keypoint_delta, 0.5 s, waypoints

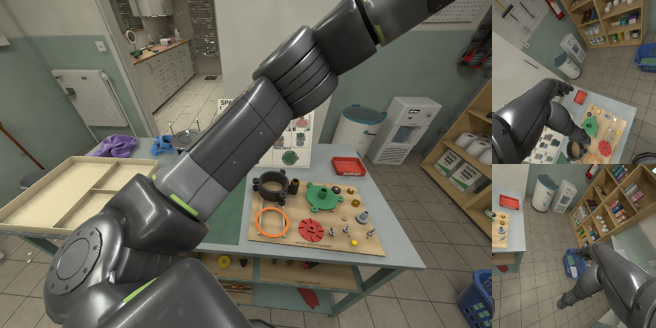R 499 118 -56, 0 100 0, 71 0 71, 96, tips 15 -12 123, 21 106 124, 4 106 125, -13 107 122, -28 104 102. L 361 73 275, 0 100 0, -66 0 -75, 96, tips 15 12 123, 21 -106 124, 4 -106 125, -13 -107 122, -28 -104 102. Base. Head 45 40. Camera 566, -1 66 76, 100 2 0

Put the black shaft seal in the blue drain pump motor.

R500500501500499500500500500 L495667578543500475456501523 B500500500
